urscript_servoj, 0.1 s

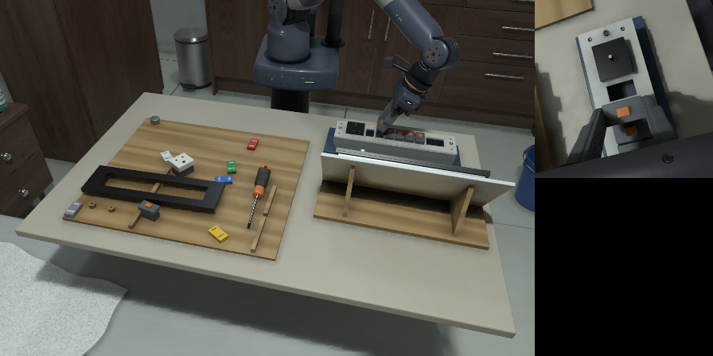R joints -43 57 59 -16 83 144, 476 299 91, -5 -42 -90, -99 11 0, 43. Torso joints 492. Base. Camera 1483 125 715, -76 -10 -64, -14 99 0
servoj([-0.7451, 1.0008, 1.0280, -0.2855, 1.4563, 2.5089])
rq_move(156)
set_torso([0.492])
set_base([0.000, 0.000, 0.0000])

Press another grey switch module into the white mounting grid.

servoj([-0.7449, 1.0113, 1.0299, -0.2837, 1.4446, 2.5106])
rq_move(178)
